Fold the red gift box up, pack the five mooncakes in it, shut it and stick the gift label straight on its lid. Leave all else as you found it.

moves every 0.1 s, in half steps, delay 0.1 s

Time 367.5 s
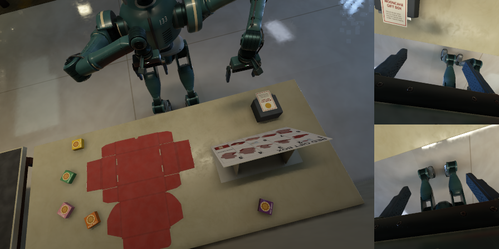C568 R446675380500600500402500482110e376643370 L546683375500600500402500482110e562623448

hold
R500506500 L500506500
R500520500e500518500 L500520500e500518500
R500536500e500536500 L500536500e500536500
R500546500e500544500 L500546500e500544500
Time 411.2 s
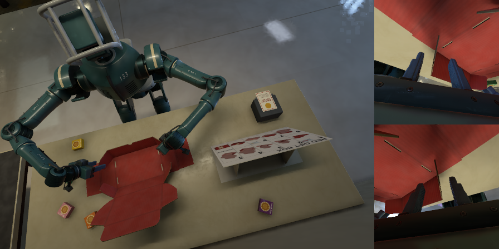C568 R368722285525590535405515529053e297673314 L451722308460590516435485425054e517677360

R446482449454444510500 L575484486466556468500
R444490448453442511500 L579494481465558467500
R448528453461452510500 L572530486471548472500
R451570461474468507500 L558570495481532479500e516514528
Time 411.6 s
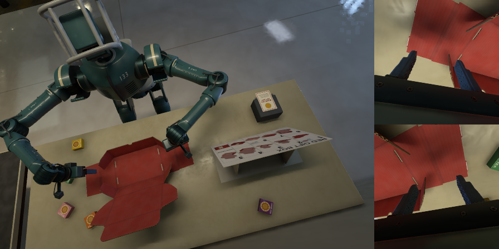C568 R357719274509599510402511483075e294669316 L467720305486599504409489461076e519673363

R463584476486484504500 L538582500490516490500
R477572490e489520507 L522572502497506498500
R490542497498500499500 L509542502
L504512501
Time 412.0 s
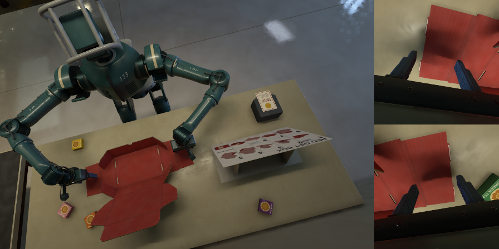C568 R350735270506600502404506472075e291674318 L475736305493600499404493472076e522677367

R500502500
hold
hold
hold
R497516498 L499514494
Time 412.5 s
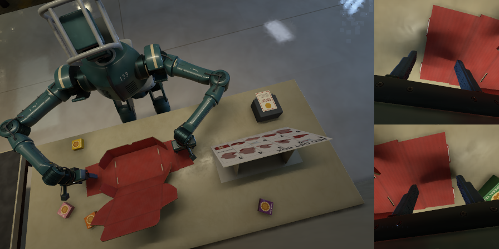C568 R349736269506600502404507472075e290674319 L475736305493600498404493472076e522678368

R497532495500502500500 L502528488498502499500
R498532496 L502528488
R501524498 L499520494
R512512504 L487510497
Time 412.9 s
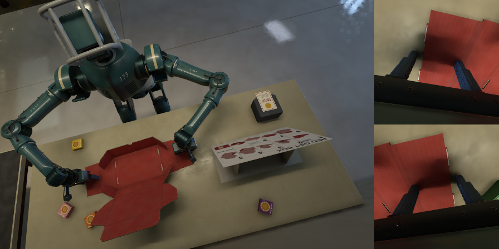C568 R349741269506600502404507473075e291676318 L475741303494600498404493473076e521680367

R524512509501500498500 L477510494502500501500
R531510509 L469508494
R531510509 L471508495
L480506497
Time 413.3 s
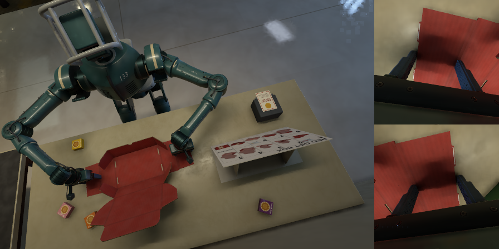C568 R352741269504600501404504473078e292676317 L472741302496600499404496473078e520680364

R518508504
L487504497
L487502497
R518504504503498490506 L487500497498502509506
R518502504 L488496498498502509500
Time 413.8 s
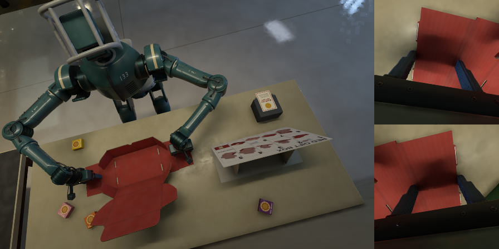C568 R352741269503600501404503474079e293676316 L472741302496600499404496473079e519680363

R518496504504498485500 L488490498497500513500
R518488504505498478500 L488482498495500519500
R516476505507498472500 L487472497493502525500
R516468505506498469500 L485466496492502529500
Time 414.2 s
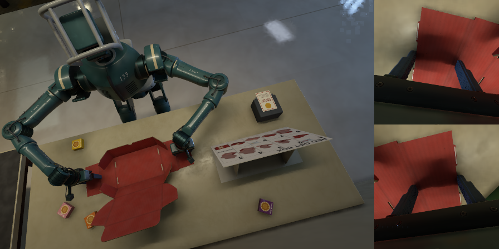C568 R352740269510599503404510474078e291677318 L472739302490599497404489473078e521680366

R518464504508498468500 L481462495491500531500
R521462506509500469500 L475462496492500529500
R525466507506500479500 L473468496494502521500
R528472510 L471474495
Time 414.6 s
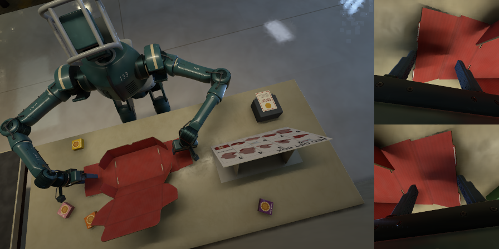C568 R353732269528596508408529475078e287677321 L472731302473596492408472474078e523680372

R533476511 L469478494
R534482512502498494500 L468482492
R538488513501498498500e513488490 L465488493500502503500e493488479
R543494514499498504500 L460494489501502496500
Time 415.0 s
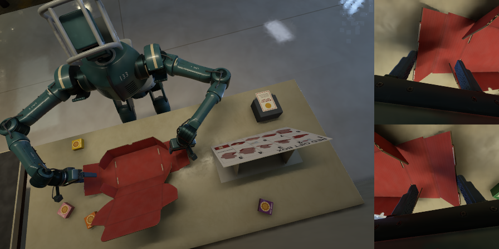C568 R356726270529595508408530475077e288675320 L468725301471595491408470474077e523678370

R550504517497498513500 L453504488506500487500
R558516518498498519500 L449514487506500479500
R559528519497498520500 L446522488506502479500
R556536519498498519500 L446530488507502482500
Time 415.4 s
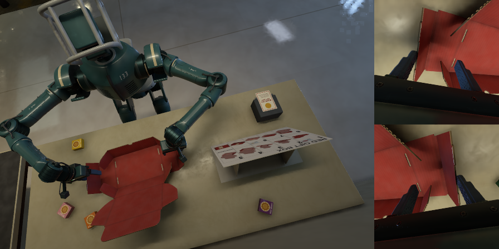C568 R364722272515599503405515474077e295670315 L461722299485599495405484473076e517673359

R547542515501498511500 L452534487506500489500
R531544509503500502500 L466538491505500497514
R493546499 L506538499
R457550489 L544540509502500504500
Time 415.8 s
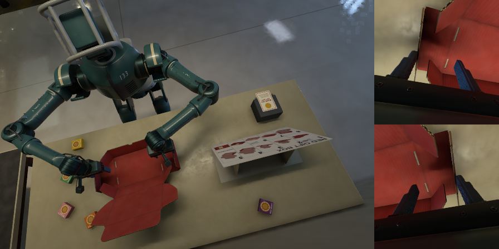C568 R373723275501600499404500473074e306667309 L452722297499600498404499473076e508670348

R444524481 L564548515501500506489
R441512478 L566550517
R437508476501500498500e463500524 L557538515
R442494480500504500535 L551506513497494508531
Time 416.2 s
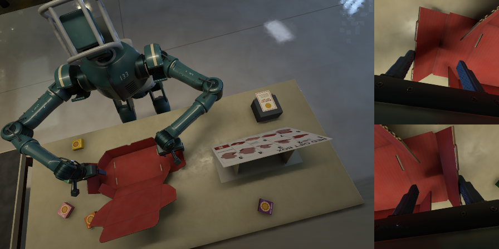C568 R362730272503600501404503473075e298672313 L464728300501600501404501473080e514673355

R470454484500532503500 L532458505499468502500
R503424487501562506500 L505424491501438498500e494460495
R522430492499580504500 L487426482501420498500
R531452496499586502500 L478448480501414498500
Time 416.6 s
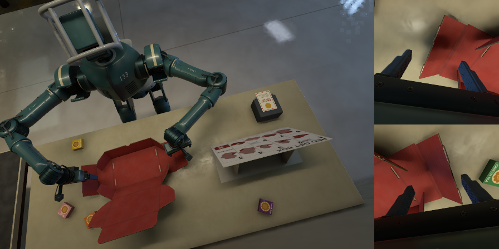C568 R356720268501600500400501505101e297666315 L470718300499600499417499444102e516668359

R538478497500588500500 L469476478501412498500
R542498495500588500500e530488485 L463498476498412499500
R545508498498588499500e532486485 L459510475497412500500
R547510502497588498500 L457510476496412502500
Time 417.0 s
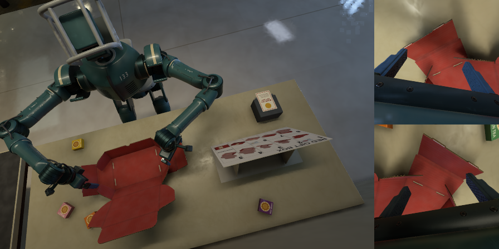C568 R363715267501600500420501560110e302663312 L464714295500600500463500407110e512666354

R542508502497578498500 L461508479497422500500e474488474
R534504502498564499500 L467506481497436500500e476486479
R522502502498538499500 L479502488497462500500e486496486
L494500498
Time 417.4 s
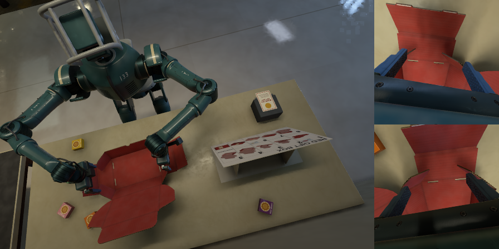C568 R373717268501600497471503596110e309661309 L455716290501600497525497403110e505664347

R500500500500502500500
L500500500500500500500
R500502500
hold
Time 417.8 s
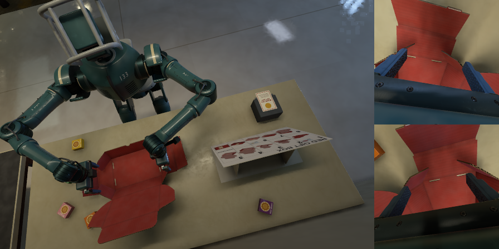C568 R373717268501600497473503596110e309661309 L455715290501600497527497404110e505664347

hold
R493508489507498501500 L491514493504500501500
R488514483513498503500 L480526487510500503500
R491516485515498504500 L482524488515500504500
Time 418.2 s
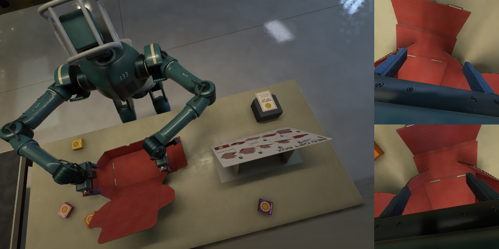C568 R372718266500600501473500596110e309662309 L453717289500600500527500404110e505665346

R497512498513500503500 L494514498515500504500
R498508509508500503500 L498506509
R498508519 L495504519
R495508522504500501500 L494506523502500501500
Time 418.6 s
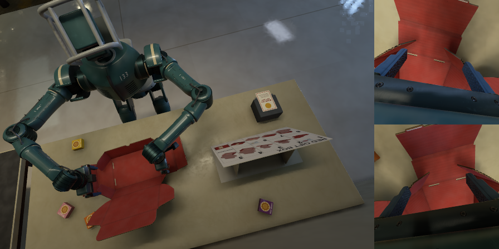C568 R371720266498600507473492596109e313663307 L452719289498600507527507404110e501667342

R495510522 L494508523504500501500
R497514520500498500500 L495510519
R499516517496498499500 L496512518500502500500
R500518513494498498500 L497518513493502499500
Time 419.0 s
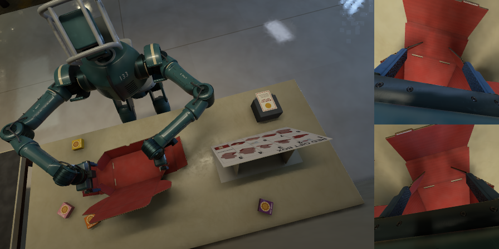C568 R369720271498600505473495596109e308663309 L451720294499600506528506404110e504667345

R501518508495498496489 L498520509490500497490
R503518505497498498500 L499520504494500498500
R506516502501498498476 L499518502500502500478
R506518502 L500518500
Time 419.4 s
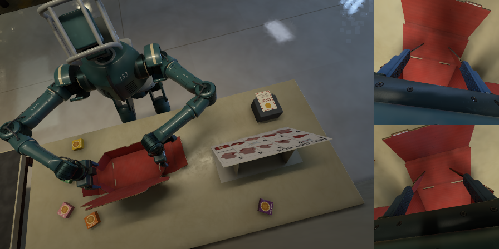C568 R369722271500600500474500596094e305664310 L451722295500600499528499404096e505667346

R504520501503496500483 L500518500503500500483
R504522501 L500522500
R504522501503498500486 L500522500502502501484
R506522499
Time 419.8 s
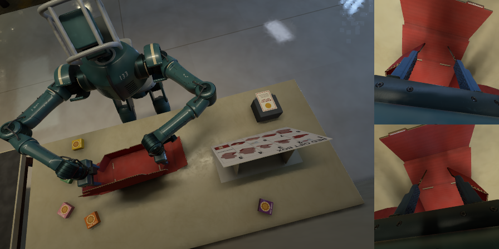C568 R369723272500600499473501596065e305664310 L451723295501600499528499404068e505668346

R504516498 L500514497
hold
R503512500503498500517
R496494499
R487480497503498500530
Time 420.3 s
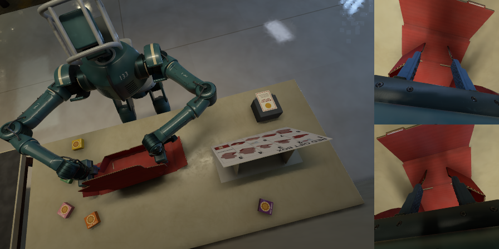C568 R369724272500600499473501596058e305665310 L451724295501600499527499404061e506668346

R478486495
R472506493
R482536493
R498556496
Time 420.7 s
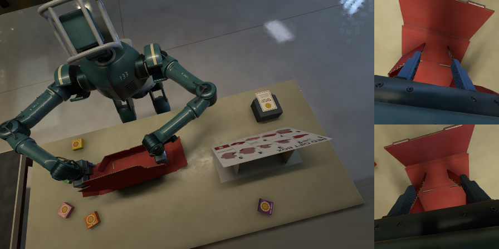C568 R365722271500600500472500596088e302665312 L451724295500600499527499404061e506668346

R513550503
R523532506
R540516511e526496487
R556506514
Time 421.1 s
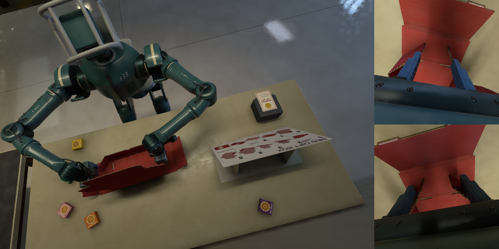C568 R367732272500600500472500596088e303669311 L451724295500600499527499404060e506668346

R564500515
R564500515500500500505
R563500517 L498512499
R557500515501498498508
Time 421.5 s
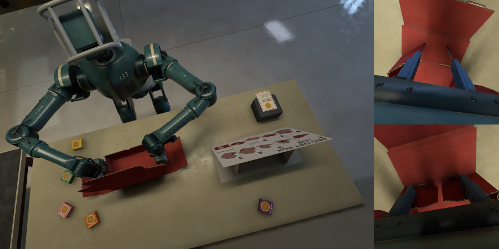C568 R379732275500600500473500596092e312667307 L451724295501600499528499404061e506668346

R548500513
R538502510500500500510
R526502506
R516502502
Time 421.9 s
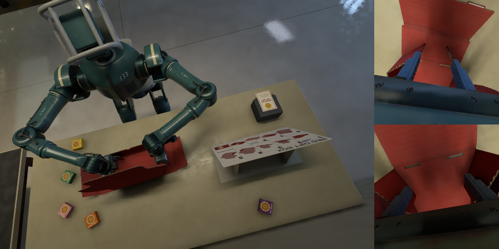C568 R390732278500600500472500596108e320667304 L451724295501600499528499404061e506668346

hold
R498502496501500498490
R482500493
R465500490500500500490
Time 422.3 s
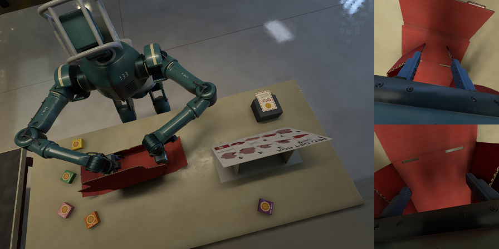C568 R392732279500600500472500596105e322668304 L451724295501600499528499404061e506668346

R451496484500500500486
R444490481500500500490
R439480480500500500490
R439470480500500500470
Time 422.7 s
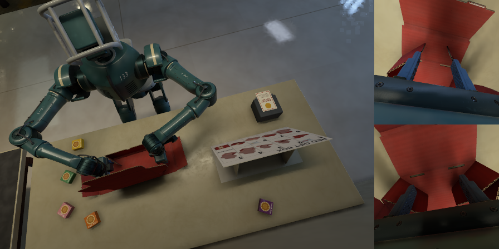C568 R382731276501600500472500596085e314667306 L451724295501600499528499404061e506668346

R438454481e460478522
R440446483499494502466e464474523 L498512499
R444456484489466501500e459482526
R450472483479438501464
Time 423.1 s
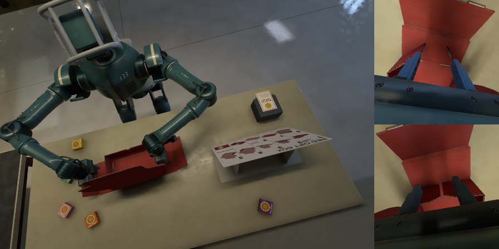C568 R368721272501600500470501595056e304664311 L451724295501600499528499404061e506668346

R445480482473422502500
R441486481473416502500
R442498480472416503500
R442508477471418505500
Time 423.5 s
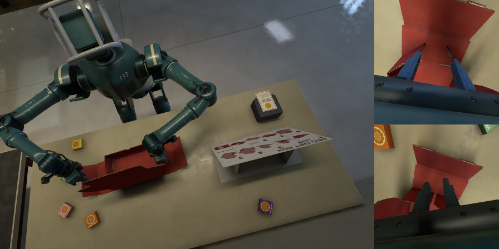C568 R356716268505598482425516564020e290664320 L451724295501600499527499404060e506668346

R436512475469416506500
R434516473469418506494
R446538478475428503500e455526556
R462564483481442498500e469526542
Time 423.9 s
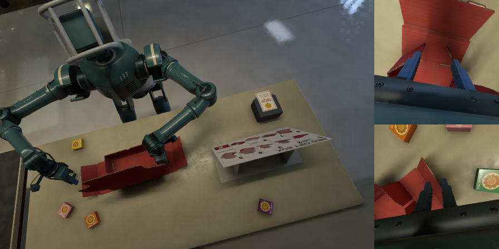C568 R342718263519592467402521502014e277671333 L451724295501600499527499404060e506668346

R479578491489466494500e484524523
R492576497498488493500
R500546500
hold
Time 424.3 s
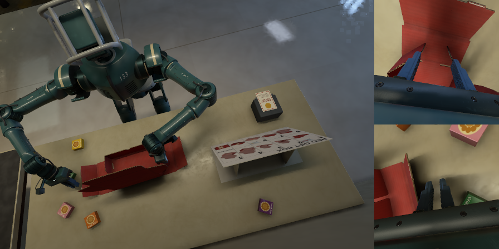C568 R337735261532588466407524473014e273676338 L451724295501600499527499404060e506668346

hold
hold
R529510505502500491503
R560518515504500482500
